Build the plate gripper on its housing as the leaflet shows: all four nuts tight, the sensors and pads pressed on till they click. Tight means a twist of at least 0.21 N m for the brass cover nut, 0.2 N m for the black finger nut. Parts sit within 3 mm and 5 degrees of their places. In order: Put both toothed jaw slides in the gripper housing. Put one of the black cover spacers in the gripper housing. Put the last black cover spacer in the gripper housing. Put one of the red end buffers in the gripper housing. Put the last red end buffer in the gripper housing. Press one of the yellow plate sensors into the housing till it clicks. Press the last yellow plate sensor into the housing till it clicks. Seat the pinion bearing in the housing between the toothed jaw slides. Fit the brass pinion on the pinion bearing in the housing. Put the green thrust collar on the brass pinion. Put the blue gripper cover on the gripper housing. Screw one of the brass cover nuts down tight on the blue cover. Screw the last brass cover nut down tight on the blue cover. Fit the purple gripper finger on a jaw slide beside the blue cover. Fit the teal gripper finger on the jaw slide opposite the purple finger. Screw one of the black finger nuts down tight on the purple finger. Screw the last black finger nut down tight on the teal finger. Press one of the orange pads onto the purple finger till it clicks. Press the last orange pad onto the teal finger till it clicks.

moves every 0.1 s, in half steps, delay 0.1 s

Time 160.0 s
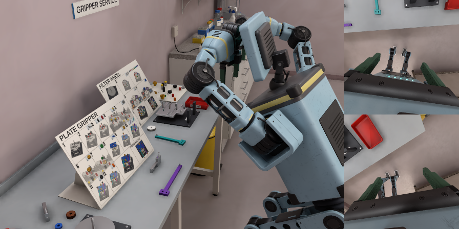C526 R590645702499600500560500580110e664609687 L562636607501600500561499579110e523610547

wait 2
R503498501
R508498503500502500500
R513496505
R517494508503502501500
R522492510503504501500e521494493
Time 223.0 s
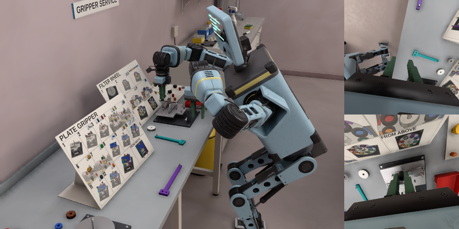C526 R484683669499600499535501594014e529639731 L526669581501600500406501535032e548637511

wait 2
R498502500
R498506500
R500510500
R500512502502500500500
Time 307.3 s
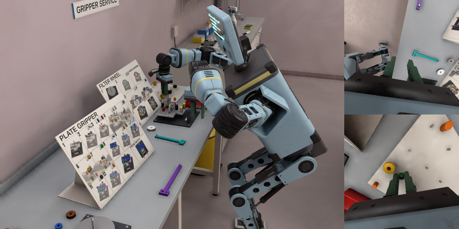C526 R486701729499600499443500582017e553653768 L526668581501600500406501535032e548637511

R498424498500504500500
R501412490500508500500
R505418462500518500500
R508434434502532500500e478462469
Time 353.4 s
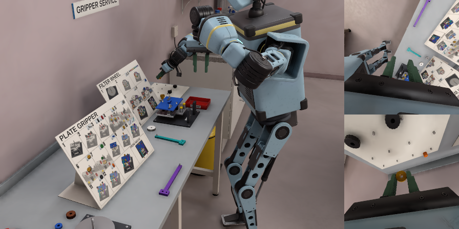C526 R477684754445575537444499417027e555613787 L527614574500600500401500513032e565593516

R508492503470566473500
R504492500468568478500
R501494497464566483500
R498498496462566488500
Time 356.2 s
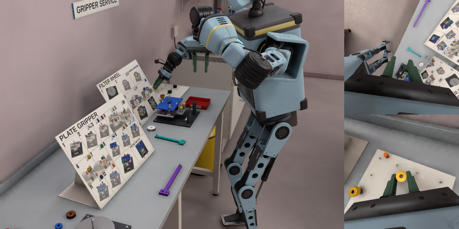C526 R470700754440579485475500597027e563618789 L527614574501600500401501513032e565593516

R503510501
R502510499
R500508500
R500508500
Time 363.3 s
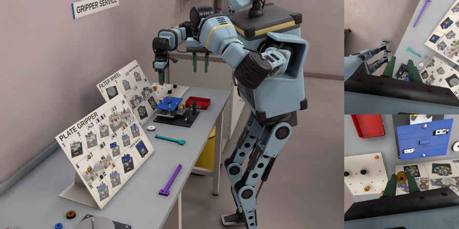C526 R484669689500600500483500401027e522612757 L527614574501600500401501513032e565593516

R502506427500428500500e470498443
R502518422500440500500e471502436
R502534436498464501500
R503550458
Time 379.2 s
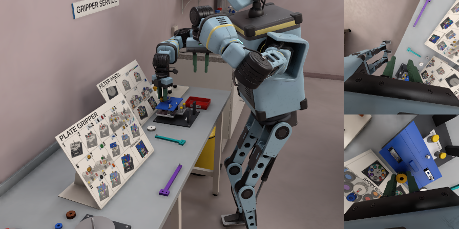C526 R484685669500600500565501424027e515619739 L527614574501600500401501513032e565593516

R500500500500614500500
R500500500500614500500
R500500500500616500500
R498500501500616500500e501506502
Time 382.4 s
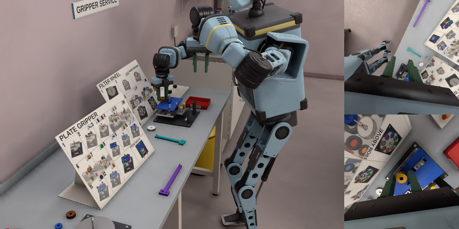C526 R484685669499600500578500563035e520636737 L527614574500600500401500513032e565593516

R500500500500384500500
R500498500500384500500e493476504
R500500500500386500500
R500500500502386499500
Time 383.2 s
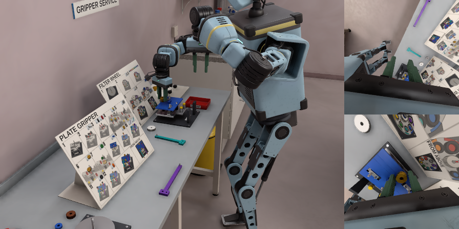C526 R484685669500600501424499566035e517629738 L527614573501600500401501513032e565593516

R500500500500386500500
R500500500500386500500
R500500500500386500500
R500500500500386500500e496482500
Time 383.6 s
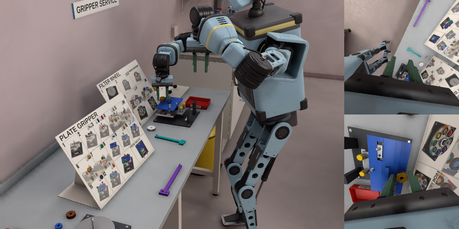C526 R484685669500600500401500485035e516625739 L527614573500600500401500513032e565593516

R500500500500384500500
R500500500500384500500
R500500500500386500500
R500500500500386500500
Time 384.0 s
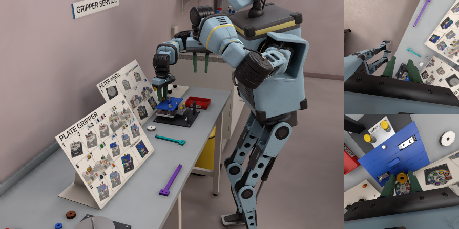C526 R484685669500600500449500414035e516622739 L527614574501600500401501513032e565593516

R500500500500386500500e497484499
R499498498500386500500
R499498498500386500500
R500502500499386498500
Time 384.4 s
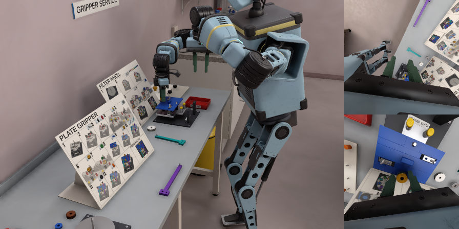C526 R484685669499600501533501406035e515619739 L527613574500600500401500513032e565593516

R500500500499412498500
R501500502500458500500
R500500500
hold
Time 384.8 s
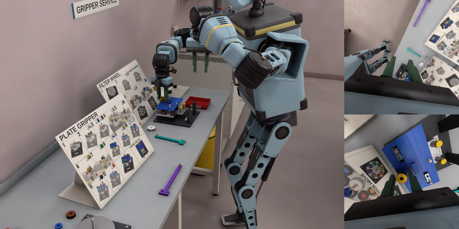C526 R484685669500600500582500442035e515619739 L527614574501600500401501513032e565593516

R500500500500500500500
hold
hold
R500500500500500500465
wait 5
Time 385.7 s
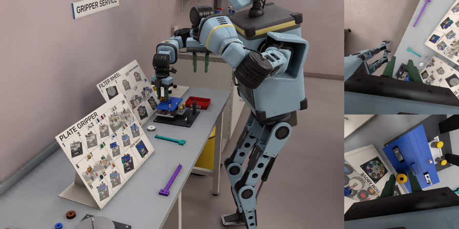C526 R484685669500600500582500443028e515619739 L527614574500600500401500513032e565593516

hold
hold
R500500500500526500500
R500500500500572500500e500500500
R500500500500604500500
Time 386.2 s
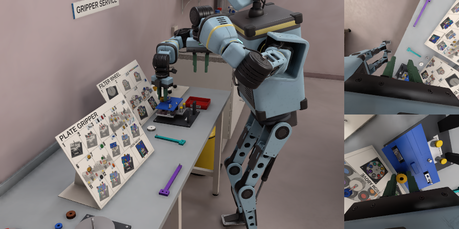C526 R484685669500600500577500436027e515619739 L527614574500600500401500513032e565593516

R500500500500614500500
R500500500500616500500
R498500501500614500500e501506502
R498500501500614500500
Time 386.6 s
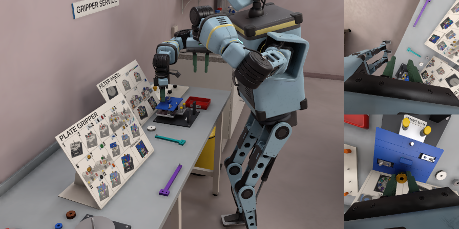C526 R484685669500600500505500400027e515621739 L527614574501600500401501513032e565593516

R498500501500616500500
R499498503500616500500
R499498503500614500500
R499498503500614500500e502506499
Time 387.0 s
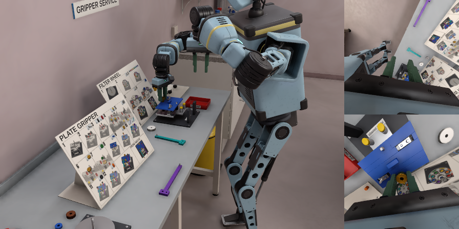C526 R484685669500600500427500432027e516624739 L527614573500600500401500513032e565593516

R499498503500616500500
R499498503502616499500
R499498503502614499500
R499498503500614500500e503510501
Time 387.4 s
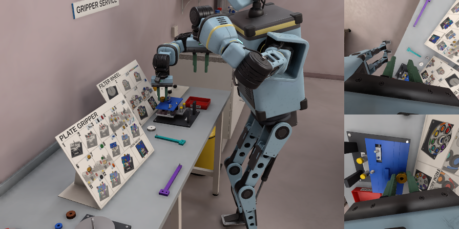C526 R484685669500600500401500513027e517626739 L526614573500600500401500513032e565593516

R501498502500616500500
R501498502500616500500
R501498502500614500500
R501498502500614500500e504512498
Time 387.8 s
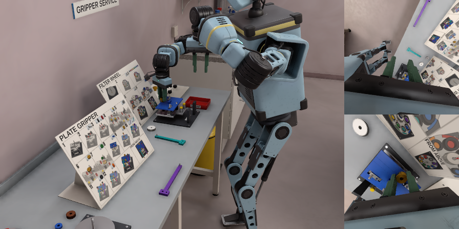C526 R484685669499600500446500584027e518630738 L526614573501600500401501513032e565593516

R501498502500614500500
R501498502500614500500
R501498502500616500500
R501498502500616500500e505516497
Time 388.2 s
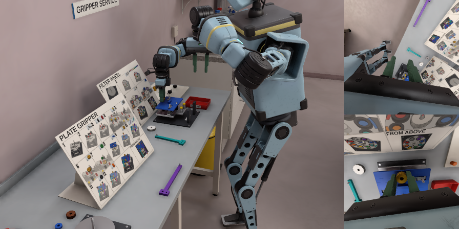C526 R484685669499600500530500596027e519633738 L526614573501600500401501513032e565593516

R501498502500614500500
R501498502500614500500
R501498502500614500500e508518494
R501498502500588500510
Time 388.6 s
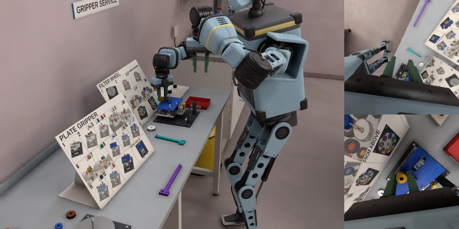C526 R484685669500600500592500538027e520638737 L526614573501600500401501513032e565593516

R500498500500544500508
hold
R500502500
R500502500500474500500
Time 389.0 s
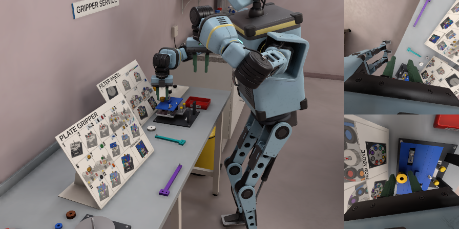C526 R484685669500600500600500498035e521640736 L527614574501600500401501513032e565593516

R500500500500430500500
R500498500500400500500
R500498500500392500500e490476507
R500500500500392500500
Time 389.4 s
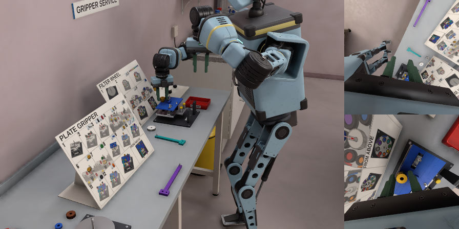C526 R484685669499600500591500542035e520638737 L527614574501600500401501513032e565593516

R500500500500392500500
R500500500499390498500
R500500500499390498500e493478504
R500500500500392500500
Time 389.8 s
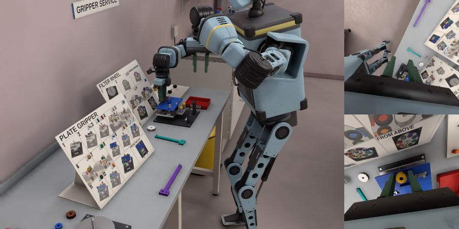C526 R484685669500600500530500595035e519634738 L527614574501600500401501513032e565593516

R500498500500392500500
R500500500500392500500
R500500500500392500500
R502500499500390500500e494480501
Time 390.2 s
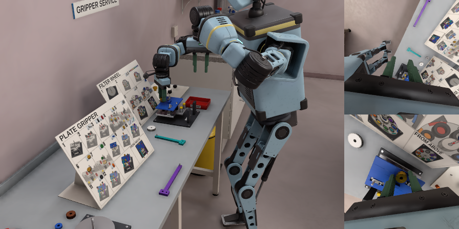C526 R484685669500600500450500587035e518630738 L527614574501600500401501513032e565593516

R500500500500390500500
R498500501500392500500
R500500500500392500500
R500498500500392500500
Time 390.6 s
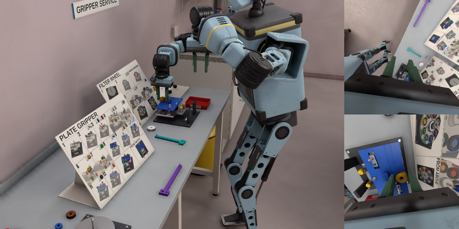C526 R484685669500600500402500522035e517626739 L527614574501600500401501513032e565593516

R500500500500390500500e496482500
R500500500500390500500
R500500500500392500500
R500500500500392500500
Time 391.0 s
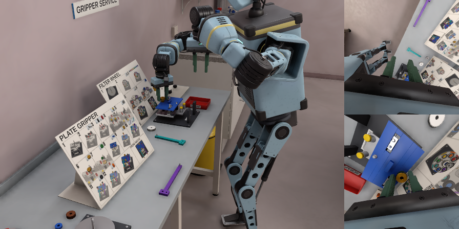C526 R484685669500600500418500442035e516623739 L527613574500600500401500513032e565593516

R500498500500392500500
R500500500500392500500e496486500
R500500500500390500500
R500500500500416500500
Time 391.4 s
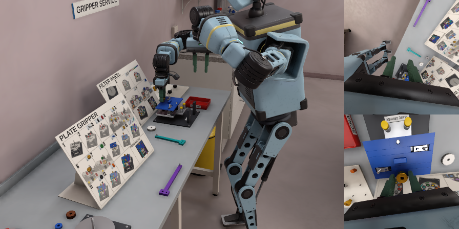C526 R484685669500600501487500401035e515621739 L527614574501600500401501513032e565593516

R500500500500460500500
hold
hold
R499500498500502500465
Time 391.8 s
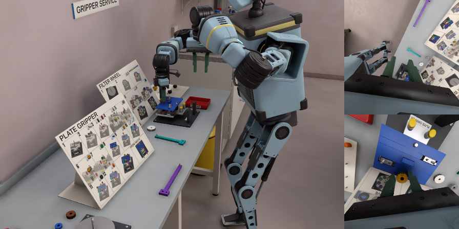C526 R484685669500600501526501403035e515620739 L527614574500600500401500513032e565593516

hold
R500500500500500500500
hold
R500500500500508500500
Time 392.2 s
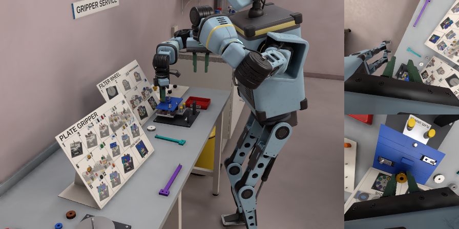C526 R484685669500600501526501403027e515620739 L527614574501600500401500513032e565593516

R500500500500546500500
R500500500500588500500e503504501
R500500500500606500500
R500500500500608500500
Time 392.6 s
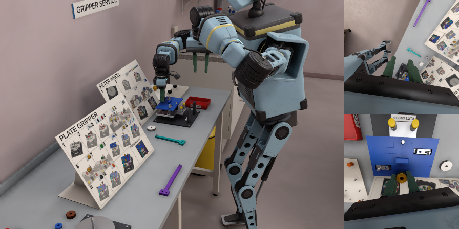C526 R484685669500600501481500402027e515621739 L527613574500600500401500513032e565593516

R501500502500608500500
R501500502500610500500e502508504
R501500502500610500500
R501500502500610500500
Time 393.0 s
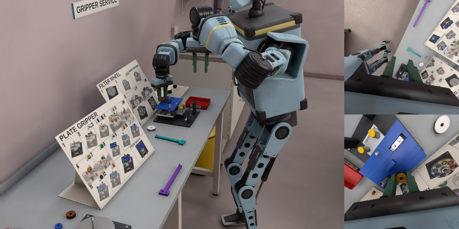C526 R484685669500600500415500448027e516623739 L526614573501600500401501513032e565593516

R499500503500608500500
R501500502500608500500e504510500
R501500502500610500500
R501500502500610500500
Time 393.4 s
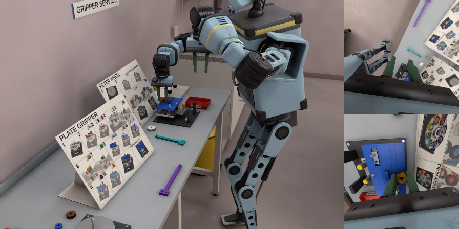C526 R484685669500600500404500528027e517626739 L527613573500600500401500513032e565593516

R501500502500610500500
R501500502500610500500e502510499
R501500502502610499500
R501500502502604499500
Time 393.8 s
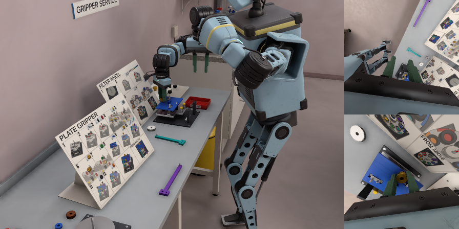C526 R484686669500600500457500590027e518629739 L526614573501600500401501513032e565593516

R501500502500578500500
R501500502500550500500
R501500502500538500500
R501500502500536500500
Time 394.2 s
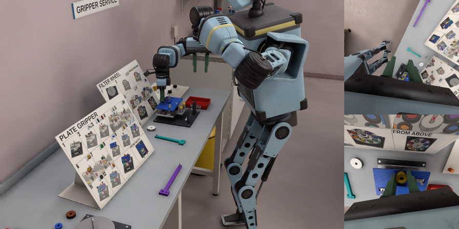C526 R484686669500600500508500600027e518632738 L527614573500600500401500513032e565593516

R501500502500536500500
R501500502500536500500
R501500502500536500500e500498500
R501500502502534499500
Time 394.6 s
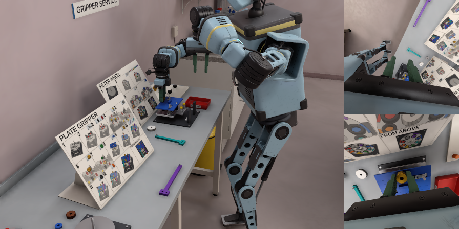C526 R484686669500600500535500594027e519634738 L526614573501600500401501513032e565593516

R501500502502526499500
R500500500500498500500
hold
hold
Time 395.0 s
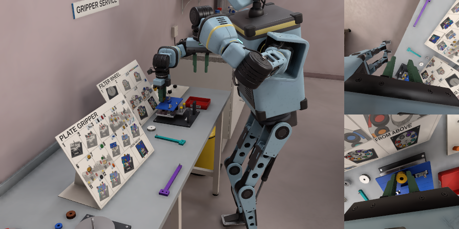C526 R484686669500600500543500590027e519634738 L527614573501600500401501513032e565593516

hold
hold
R500500500500510500500
R500500500500522500500
R500500500500528500500
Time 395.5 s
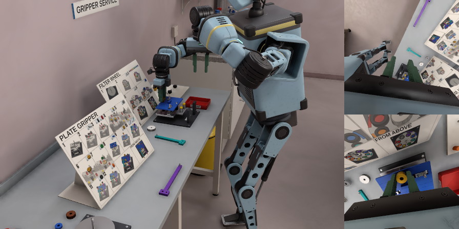C526 R484686669500600500547500588027e519634738 L527614574501600500401501513032e565593516

R500500500500528500500
R500500500500520500500
hold
hold
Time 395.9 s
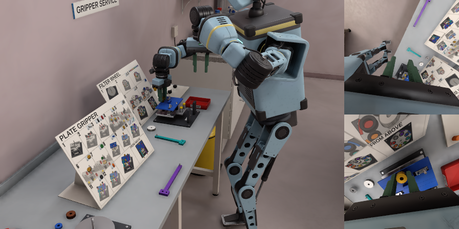C526 R484686669500600500559500581027e519635738 L527614574500600500401500513032e565593516

R500500500500502500510
R500500500500502500508
hold
hold
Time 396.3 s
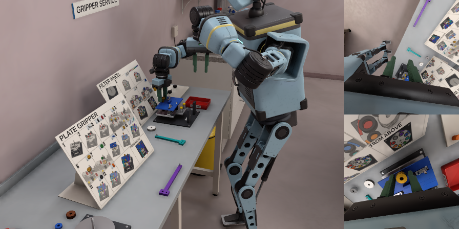C526 R484686669500600500560500580035e519635737 L527614574500600500401500513032e565593516

R500498500
R500486500
R500470500
R500450500
R499438507500498500500
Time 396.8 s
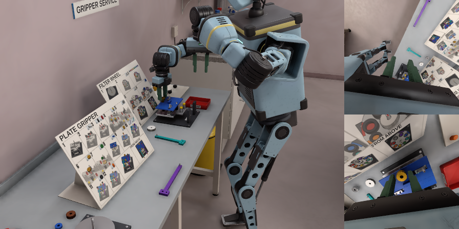C526 R484682669500600500560500580035e519633738 L527614574501600500401501513032e565593516

R495438534500490500500e497464529
R490448564500480500500e509462552
R487470588500470500500
R485494600500464500500
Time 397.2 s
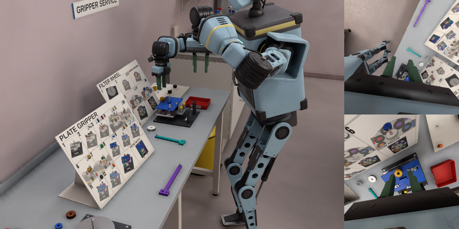C526 R483670676499600500554501584035e519627744 L527614573501600500401501513032e565593516

R485512605502458499500
R484512603500454500500
R486514602500452500500
R486516602500450500503
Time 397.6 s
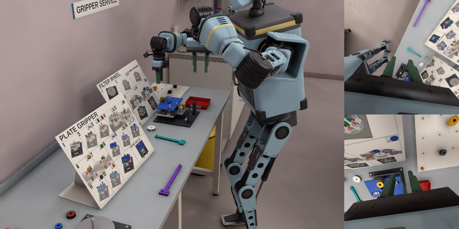C526 R480670699499600500525501597035e527624760 L526614574501600500401501513032e565593516

R484516603502450499500
R484516603502452499500
R486516602500452500500e537482541
R486516602500454500500
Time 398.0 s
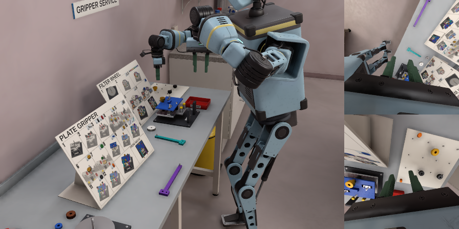C526 R477673722500600500488500599038e536622771 L527614574500600500401500513032e565593516

R484518603501458502500
R486528598500464500500 L500500500
R487544588500476500500
R489560574501486502500
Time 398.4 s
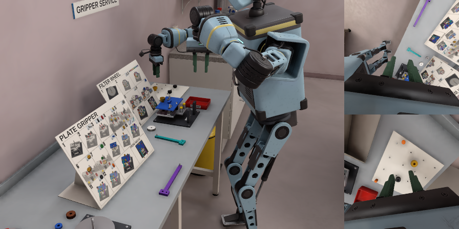C526 R473678744500600499457501591038e543620777 L527614574500600500401500513032e565593516

R494566544
R498562514500498500500
R500548500
R499530498
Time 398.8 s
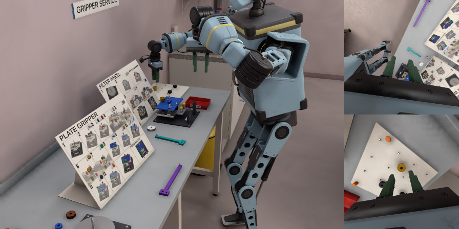C526 R472692755500600499452501587038e544623777 L527613574500600500401500513032e565593516

R500514500
hold
hold
hold
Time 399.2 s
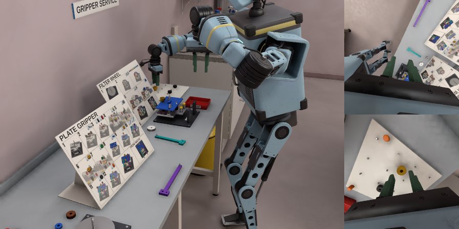C526 R472696755500600499452500587038e544625777 L527613574500600500401500513032e565593516

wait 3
R495508498
R492518497501498502500
R494528497
R496530497
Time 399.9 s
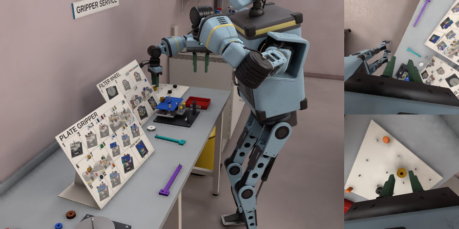C526 R471698754499600500451500587038e543626776 L527614574501600500401501513032e565593516

R498524501e492504493
R500516500e494500497
R500506500500500500500
hold
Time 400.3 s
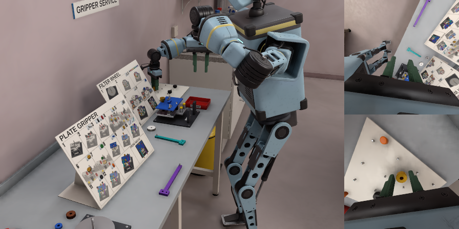C526 R470703754499600500451500587038e542627774 L527614574501600500401501513032e565593516

hold
R500500500500500500462
R500500500
hold
hold
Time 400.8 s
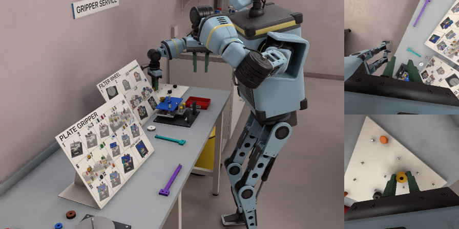C526 R470703754499600500451500587028e542627774 L527613574500600500401500513032e565593516

R500498500
R500488500
R498474501
R498462501
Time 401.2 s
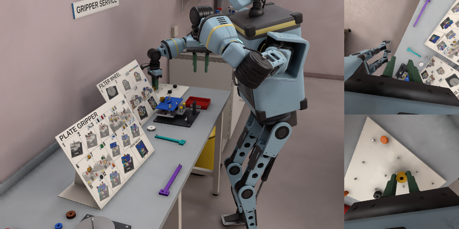C526 R470701754499600500451500587027e542627775 L527614574501600500401501513032e565593516

R499452498
R500438500
R500428500
R500434500
